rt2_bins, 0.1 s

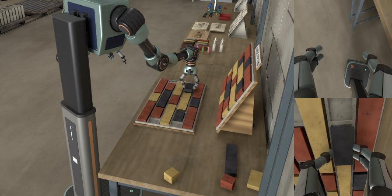R 591 -191 913, 0 0 -100, 51 -86 0, 43, tips 0 -30 145, 12 30 147, -12 30 146. L 400 291 1010, 39 14 -91, 16 -98 -8, 102, tips 0 60 146, 12 -59 147, -12 -59 147. Base. Camera -828 -1283 1791, 61 63 -48, 72 -69 0

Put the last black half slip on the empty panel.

0 129 128 127 128 128 128 198 128 128 128 128 128 128 128 128 128 128 128 128 128 128 128 49 128 128 128 128 128 128 128 128 128 128 128 128
